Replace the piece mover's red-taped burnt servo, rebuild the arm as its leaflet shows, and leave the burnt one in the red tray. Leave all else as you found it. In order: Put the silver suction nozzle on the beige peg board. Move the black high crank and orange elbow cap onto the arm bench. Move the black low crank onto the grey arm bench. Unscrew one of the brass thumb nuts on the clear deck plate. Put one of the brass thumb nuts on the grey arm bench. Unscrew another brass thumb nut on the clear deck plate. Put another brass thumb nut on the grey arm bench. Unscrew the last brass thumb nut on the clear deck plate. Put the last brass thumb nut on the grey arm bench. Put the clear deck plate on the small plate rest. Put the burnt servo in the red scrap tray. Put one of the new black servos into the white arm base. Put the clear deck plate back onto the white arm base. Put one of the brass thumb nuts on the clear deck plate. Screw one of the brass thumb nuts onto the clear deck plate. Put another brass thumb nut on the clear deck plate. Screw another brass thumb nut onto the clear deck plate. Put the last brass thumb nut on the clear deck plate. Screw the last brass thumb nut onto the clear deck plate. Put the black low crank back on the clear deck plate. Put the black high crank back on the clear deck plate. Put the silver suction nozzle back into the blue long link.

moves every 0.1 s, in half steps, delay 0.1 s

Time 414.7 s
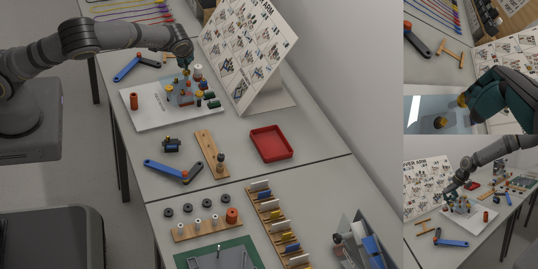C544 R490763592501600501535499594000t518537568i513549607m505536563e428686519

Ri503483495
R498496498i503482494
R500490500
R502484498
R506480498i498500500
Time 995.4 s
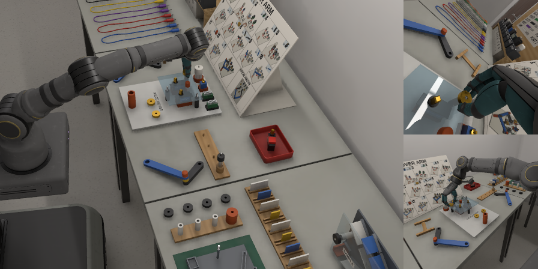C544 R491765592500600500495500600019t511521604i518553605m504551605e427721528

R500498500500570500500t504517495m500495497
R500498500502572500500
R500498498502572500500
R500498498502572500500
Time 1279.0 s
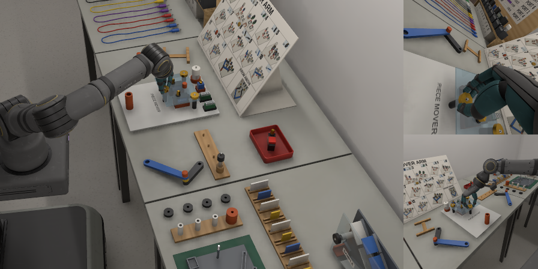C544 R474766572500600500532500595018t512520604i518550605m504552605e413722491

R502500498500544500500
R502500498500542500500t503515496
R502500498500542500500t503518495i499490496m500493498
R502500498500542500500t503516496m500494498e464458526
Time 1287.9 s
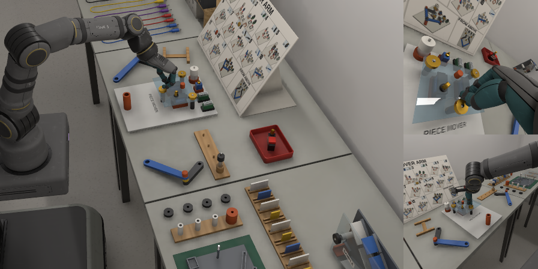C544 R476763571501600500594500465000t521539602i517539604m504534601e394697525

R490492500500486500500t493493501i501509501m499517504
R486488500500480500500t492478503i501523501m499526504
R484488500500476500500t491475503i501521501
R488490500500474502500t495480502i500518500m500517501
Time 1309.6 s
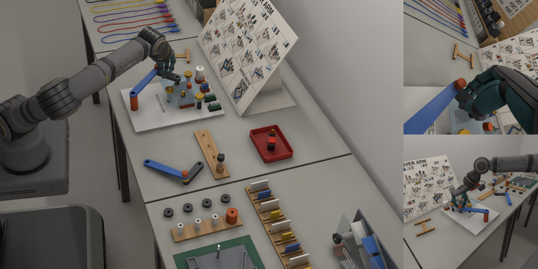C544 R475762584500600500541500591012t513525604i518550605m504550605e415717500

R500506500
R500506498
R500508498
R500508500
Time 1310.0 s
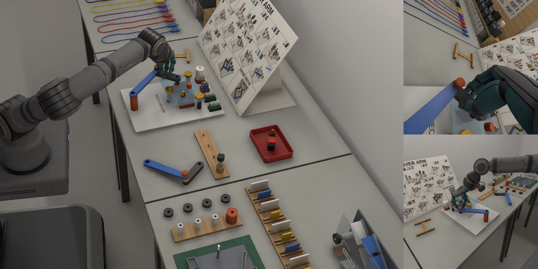C544 R475763585500600500541500591012t513525604i518550605m504550605e415717500

R500508500
R500508500
R500496498
hold
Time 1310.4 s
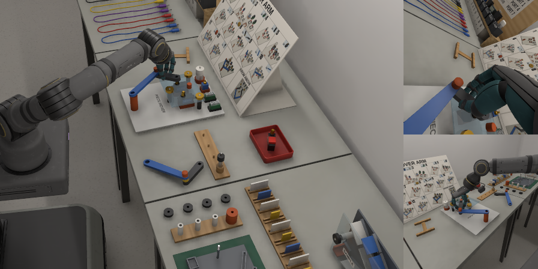C544 R474764585501600500541500591012t513525604i518550605m504550605e415717500

R502494498
hold
hold
hold
R500500500
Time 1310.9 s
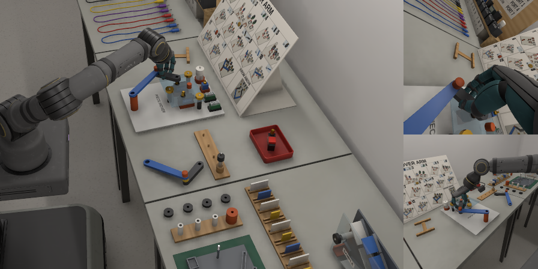C544 R474763585500600500541500591012t513525604i518550605m504550605e415717500

R498500500
hold
R498500500
hold
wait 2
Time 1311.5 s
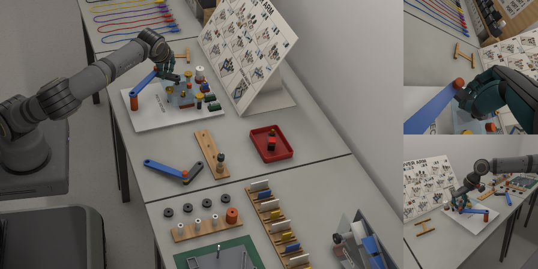C544 R474763585500600500541500591012t513525604i518550605m504550605e415717500

hold
Rt505529486
R500500500
R500502500
hold
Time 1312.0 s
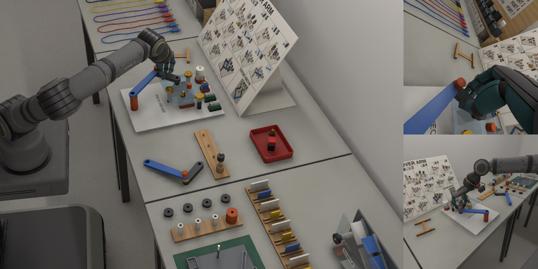C544 R474763585500600500541500591012t513526604i518550605m504550605e415717500

R498504500
R498504500
R500504500
R500504500
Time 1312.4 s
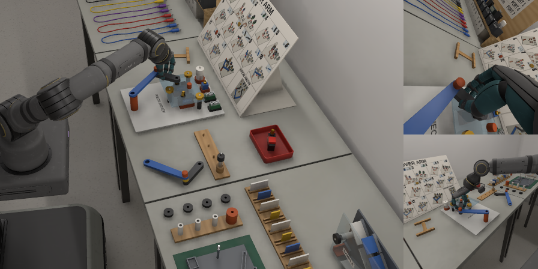C544 R474764585500600500541500591012t513526604i518550605m504550605e415717500

R500504500
R498504498
R498504498
R498506498
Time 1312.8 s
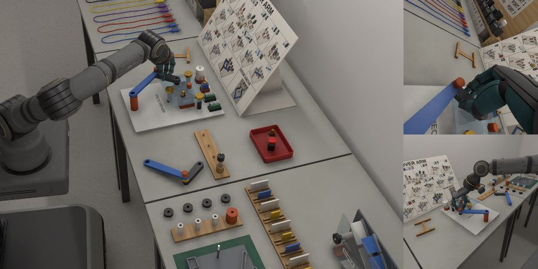C544 R474765585500600500541500591012t513526604i518550605m504550605e415717500

R500498500
hold
hold
hold
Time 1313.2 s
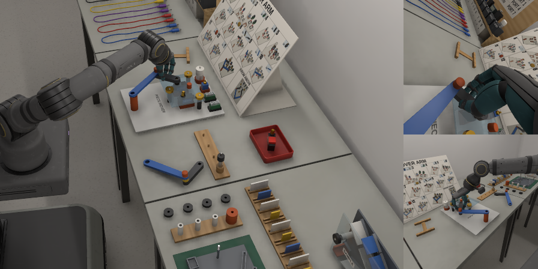C544 R474765585500600500541500591012t513526604i518550605m504550605e415717500

hold
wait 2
R500500498502500504500m500489494
R500500498502500506500
R502500498504500508500
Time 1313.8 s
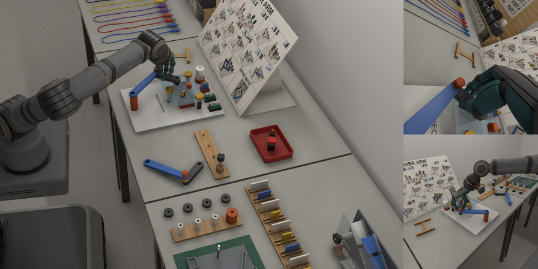C544 R474765585500600500541500591012t513526604i518550605m503550605e416717500

R502500498504500508500
hold
hold
hold
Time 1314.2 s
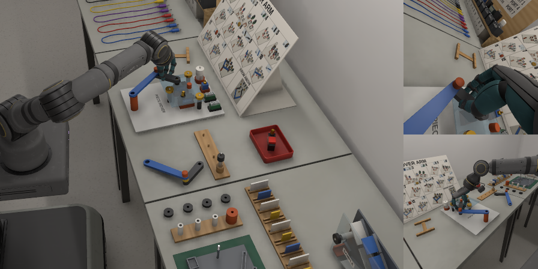C544 R474765585496600502541500591012t513526604i518550605m502550605e417719500

R500500498500502502500
hold
hold
hold
Rt503524490i499484493m501491496
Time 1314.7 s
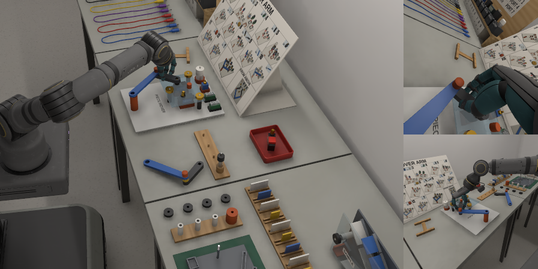C544 R474765585495600502541500591012t513526604i518550605m502550605e417719500

Rt501509498i500494498m501496499
Rt500499500i500501500m500501500
Rt500499500
Rt500499500i500502500m499502500
Rt500498500i500502500m500502500
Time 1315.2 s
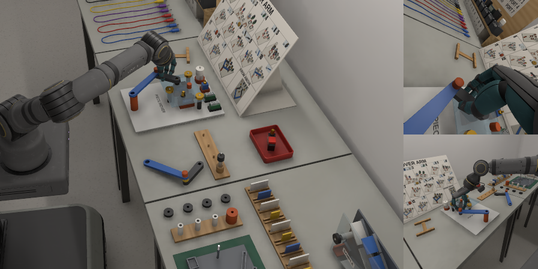C544 R474765585495600502542500591016t512524604i517553605m502552605e417719500

Rt501495500i500505500m500505500
Ri500506500m501506500
Rt500497500
Ri500502500
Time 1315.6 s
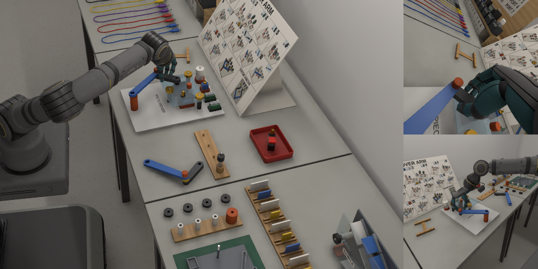C544 R474765585495600502542500591025t513520604i517557605m503557605e417719500

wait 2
R500492500500500498500t500501500
R500484500498500494500
R500476500496500492500
R500474500496500492500
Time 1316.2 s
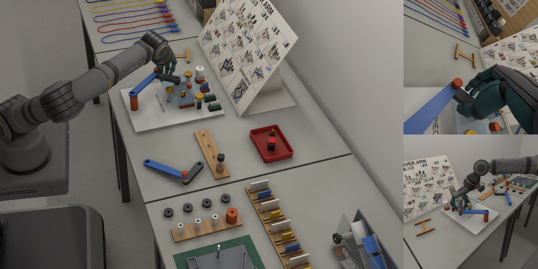C544 R474764585496600502542500591027t513520604i518558605m503559605e417718500

R500480500
hold
R500494500
hold
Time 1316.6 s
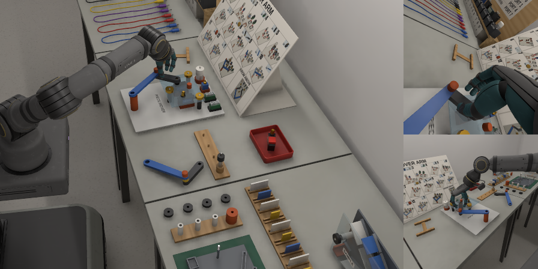C544 R474761585499600500542500591026t513520604i518558605m503559605e415717500

hold
hold
R512498494t500502500i500497500m500497500
R524496490t500507500i500495500m500492500
R534496484t500510500i500495500m500490500
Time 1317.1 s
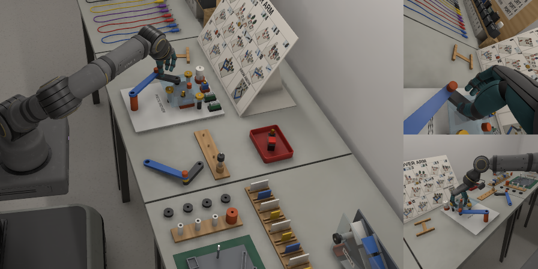C544 R475760584499600500542500591024t513521604i517557605m503558605e415717500

R538494482i500494500m500495500
R540496480t500503500i500494500m500495500
R538496480t500501500i500496500m500499500
R530496486500500498500t500506498i500495498m500496499
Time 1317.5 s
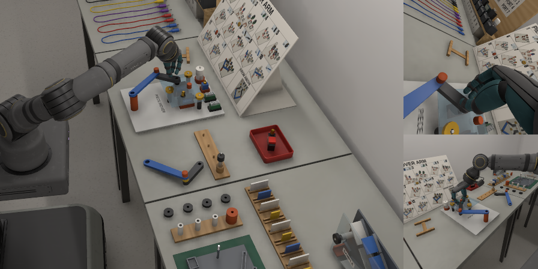C544 R481760582499600500542500591009t513529604i517550606m503550605e417719501

Rt500500501i500498500m500499500
Rt500505498i500495498m500497499
Rt502514494i499489496m501495497
Rt500499500i500501500m500501500
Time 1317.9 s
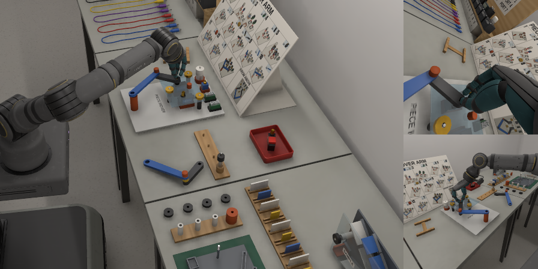C544 R483759581500600500541500591002t513532603i517546604m503547605e419720502

Rm500502501
hold
hold
R500500498t500497501i500503501m500502501
Rm500502500
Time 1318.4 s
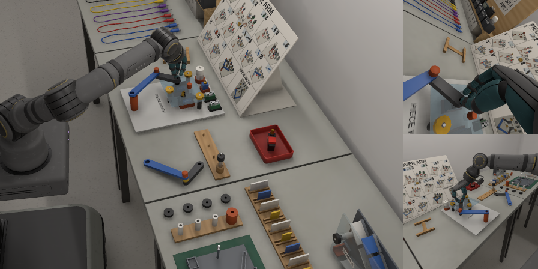C544 R483759580500600500542500591007t513530604i517549605m503549605e419720502

R500502498m500502500
R500504498
R500504498
R500504496
R500504496
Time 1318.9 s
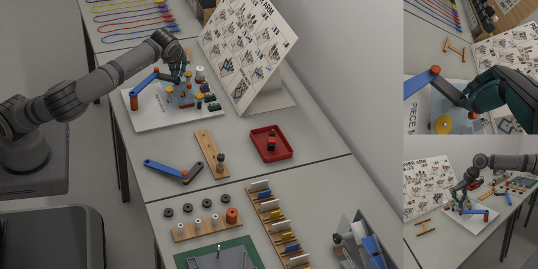C544 R483760580500600500542500591009t513529605i517550606m503550605e419720501

R500504498
R500504498
R500504500
R500504498
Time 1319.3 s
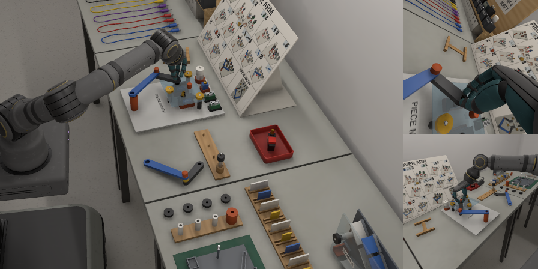C544 R483761580500600500542500591009t513529605i517550606m503550605e419720501

R500506500
hold
R500506500
R500506500
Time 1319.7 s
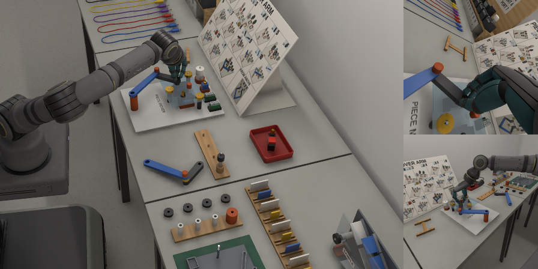C544 R483761580500600500542500591009t513529605i517550606m503550605e419720501

R500506498
R502506498m500501501
hold
R500504500
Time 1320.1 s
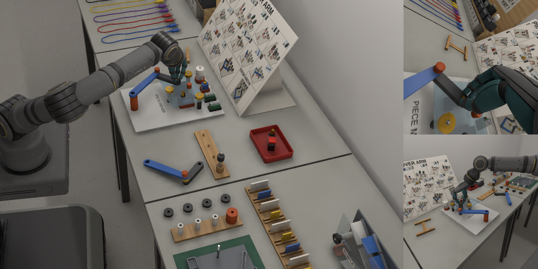C544 R483763580500600500542500591010t513528605i517550606m503551606e419720501

R500504500
hold
R500506498
Rm500501500
R500508498
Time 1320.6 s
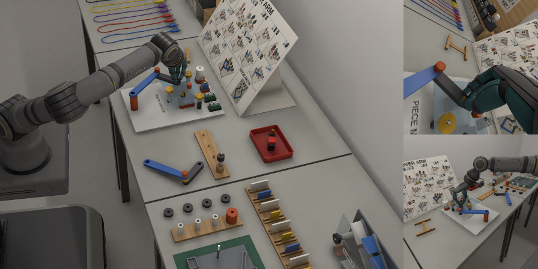C544 R483763580500600500542500591009t513528605i517550606m503550605e419720500

hold
R500510498
R500510498
R500512498
Ri501500500m500501502
hold
Rm500502503
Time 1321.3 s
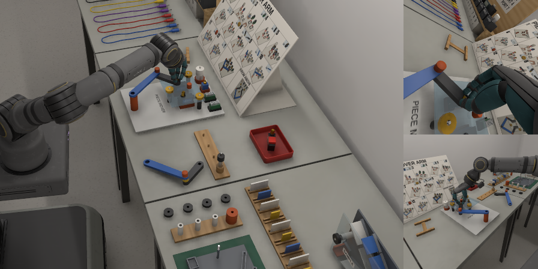C544 R483763580501600501542499591009t513528605i518550605m503549604e419721500

hold
R502500500500500500500
R500500498i500501500m500503503
R500502498500500502500
R500502498
Rm500504502
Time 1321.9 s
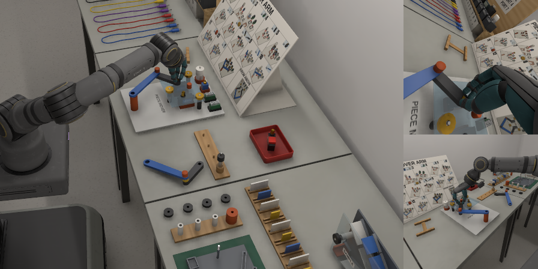C544 R483763580501600501542499591009t513528605i518550605m503549605e419721500

hold
hold
R500492498498500502500m500504501
R500478500
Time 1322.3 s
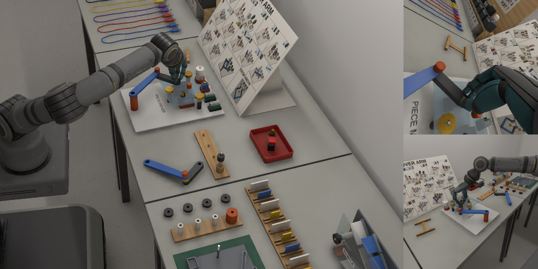C544 R483763580500600501542499591010t513528605i518551605m504550606e419721500

R500466500
R500460500m500500499
R500470500m500498499
Rm500497499
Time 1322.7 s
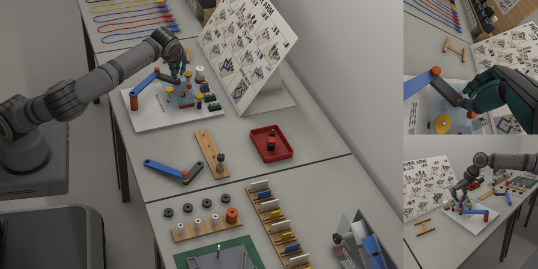C544 R483758580500600500542500591011t513528605i518551605m504553606e419720501

R500492500
hold
hold
hold
R502498494500486500500t500498500i499502500m500503500
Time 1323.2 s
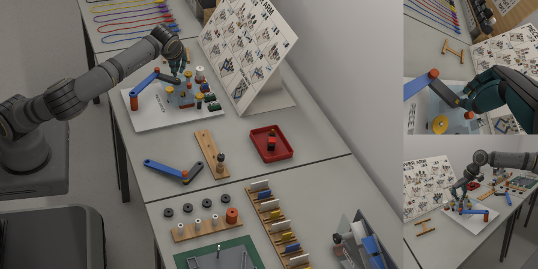C544 R483757580500600500542500591010t513528605i518551605m504550605e418719502

R502496488500474500500t500492500i499508500m500508500
R502494484500462500500t500488500i500511500m500512500
R502494482500458500500
R502494482500458500500
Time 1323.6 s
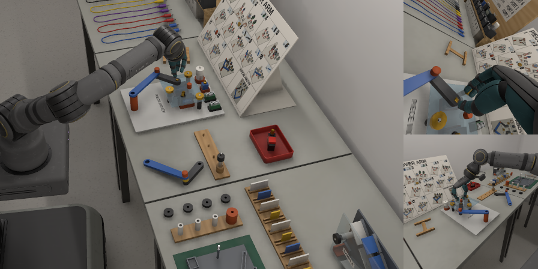C544 R484756579500600500532500595022t513522605i518557605m504557605e420721502

R502494482500458500500
R502492482500458500500i500501500
R502492484500456500500
R502492482500456500500
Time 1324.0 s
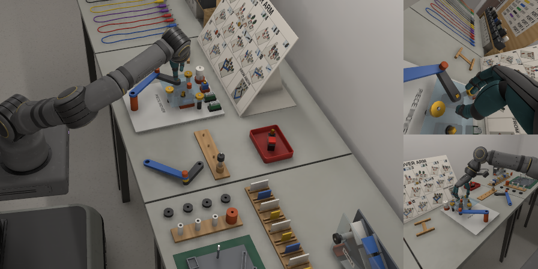C544 R484755576500600500510500599033t513516605i518562605m504562605e424726503

R502492482500456500500
R502492482500456500500
R502492482500458500500
R504492482500458500500
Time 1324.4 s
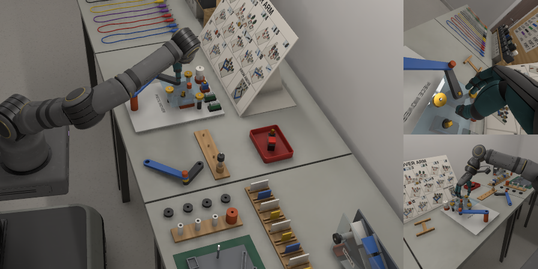C544 R484754573500600500484500599034t513516605i518562605m504562605e429730508

R504492480500462500500
R506496470500484500500
R506500456498508500500
R510500442498530500500
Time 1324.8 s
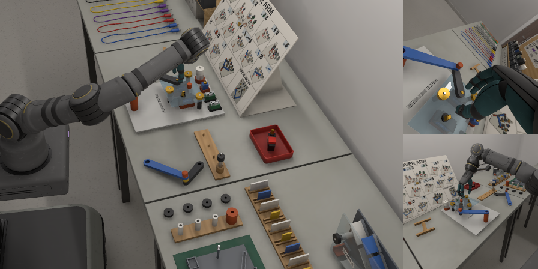C544 R485753571500600501468500595034t513516605i518562605m504562605e431732512

R512500434500542500500
R514500432500546502500
R514500432500546502500
R512500432500546500500
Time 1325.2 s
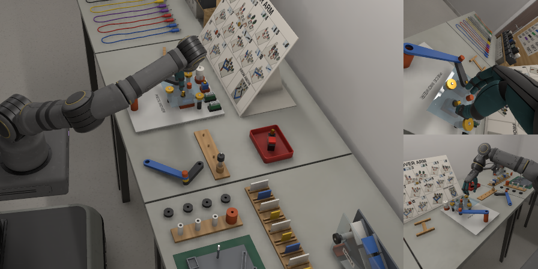C544 R486753561500600500485500599034t513516605i518562605m504562605e427730503

R512500430500546500500
R510502430500548500500
R512502430500548500500
R512502430500546500500
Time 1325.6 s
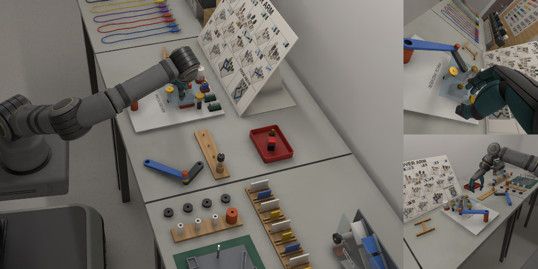C544 R488753550500600500513500599034t513516605i518562605m504562605e419728492

R514502430500546500500
R512502430500546500500
R512502432500546500500
R512502432500546500500
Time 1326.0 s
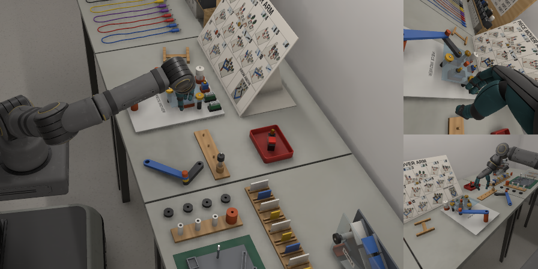C544 R490754540500600500534500594034t513516605i518562605m504562605e414726488

R512502430500546500500
R512502432500546500500
R512502432500548500500
R512502434500548500500
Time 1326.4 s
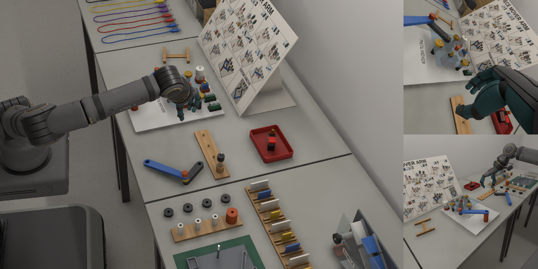C544 R492754530500600500556500583034t513516605i518562605m504562605e407723484

R512502434500546500500
R514500436500546500500e468484494
R514500436500544500500
R512510440500538500500
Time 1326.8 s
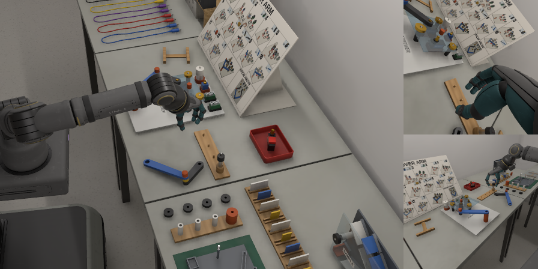C544 R494754520500600500574500567034t513516605i518562605m504562605e401720483

R510524444498532500500
R510534446498526500500
R510538450500522500500
R510540450500520500500
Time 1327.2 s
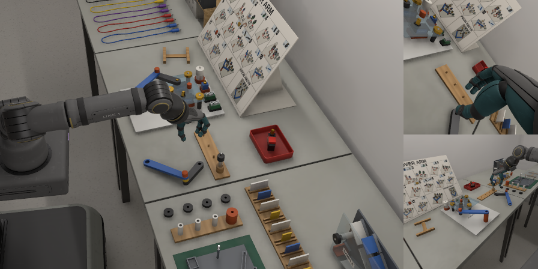C544 R495757511500600500586500552034t513516605i518562605m504562605e398719482

R510540450500520500500
R508540450500520500500
R508536452500520498500
R506526464
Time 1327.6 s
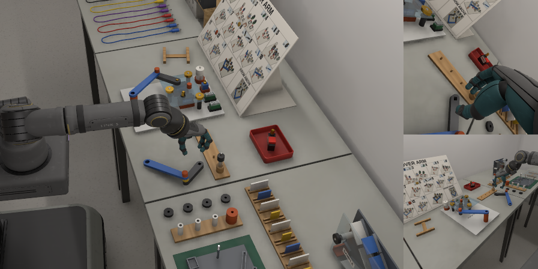C544 R497763503500600500591500542034t513516605i518562605m504562605e397720480

hold
R502506492
hold
hold
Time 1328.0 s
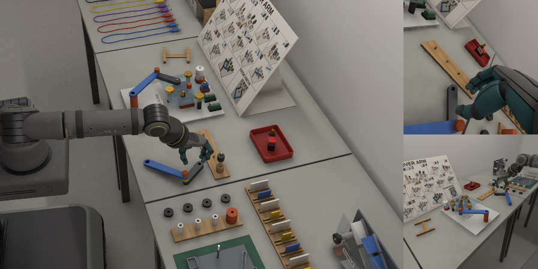C544 R498766499500600500593499537034t513516605i518562605m504562605e396721480

hold
R500504500500516500500
R500506500500530500500
R500510500500544500500
R500510498500548500500
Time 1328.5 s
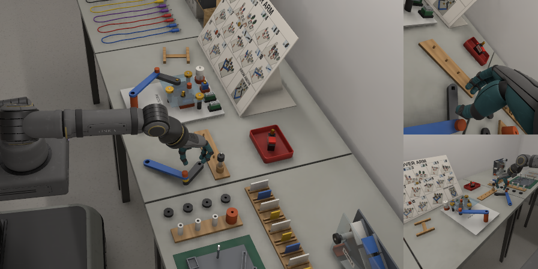C544 R498767499500600500595499531034t513516605i518562605m504562605e396719481

R500510498500550500500
R500510498500550502500
R500510500500550502500
R500510500500550500500
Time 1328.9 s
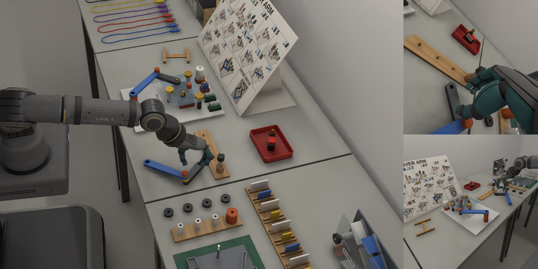C544 R497769499500600501600500506034t513516605i518562605m504562605e394712487

R502510500498550500500
R500512500498550500500
R502510500498550500500
R500510498500550500500
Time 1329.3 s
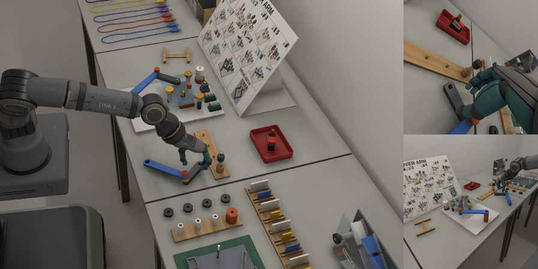C544 R498770499500600500598500480034t513516605i518562605m504562605e395706496

R500510498500550500500
R500508498500548500500
R500506498500534498500
R500502500500520498500
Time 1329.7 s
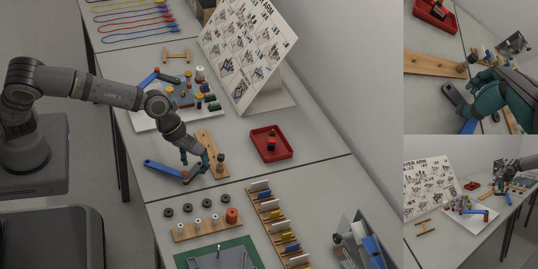C544 R498772498500600501588501452034t513516605i518562605m504562605e398704504

hold
hold
hold
hold
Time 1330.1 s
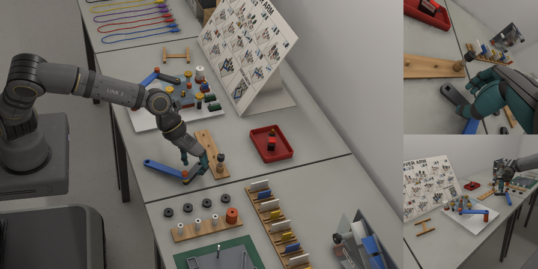C544 R497773498500600501585500447034t513516605i518562605m504562605e398703504

R502508500496502498500
R502516500494502494500e500500500
R502522500492502490500
R500524502492502488500
R500518502
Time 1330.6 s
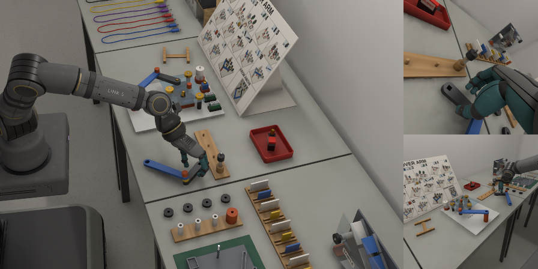C544 R498775498503600498584496446034t513516605i518562605m504562605e399703505

hold
hold
hold
hold
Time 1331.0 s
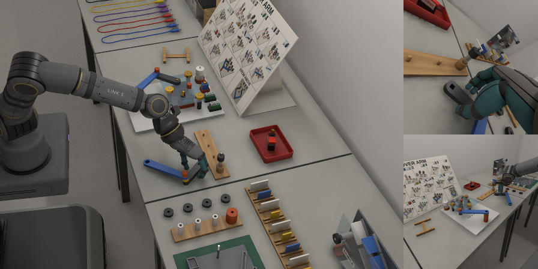C544 R498777499507600496584492446034t513516605i518562605m504562605e399703506

hold
R500502500
hold
R500504500
R500504500
hold
R502504500
